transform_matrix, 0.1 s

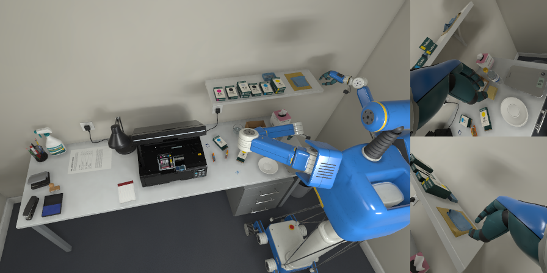R 743 -213 1317, 47 32 -82, 68 47 57, 11, tips 16 28 124, 16 65 125, 6 43 74. L 460 90 1134, 0 0 -100, -91 41 0, 14, tips 15 -32 124, 21 -61 125, 4 -62 125. Base. Camera -410 873 2387, 60 -16 -79, -19 -98 5
right matrix: -0.565 0.678 0.469 0.743 0.825 0.468 0.316 -0.213 -0.005 0.566 -0.824 1.317; gripper: 0.011; thumb: 0.016 0.028 0.124; index: 0.016 0.065 0.125; middle: 0.006 0.043 0.074
left matrix: -0.413 -0.911 0.002 0.460 -0.911 0.413 0.002 0.090 -0.003 -0.001 -1.000 1.134; gripper: 0.014; thumb: 0.015 -0.032 0.124; index: 0.021 -0.061 0.125; middle: 0.004 -0.062 0.125
base: 0.000 0.000 0.000

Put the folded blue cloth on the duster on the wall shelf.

right matrix: -0.481 0.721 0.498 0.718 0.877 0.393 0.277 -0.230 0.003 0.570 -0.822 1.339; gripper: 0.012; index: 0.015 0.065 0.125; middle: 0.006 0.044 0.073
left matrix: -0.412 -0.911 0.002 0.460 -0.911 0.412 0.002 0.090 -0.003 -0.001 -1.000 1.134
